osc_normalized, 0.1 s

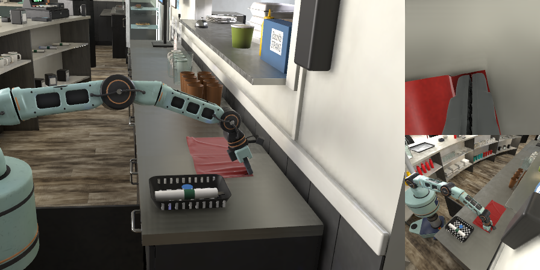R 713 -530 -4, 28 -33 -90, -70 -71 4, 1. Camera -526 -1164 642, 77 53 -34, 58 -81 4

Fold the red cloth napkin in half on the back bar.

[0.000, 0.000, 0.000, 0.000, 0.000, 0.000, 1.00]
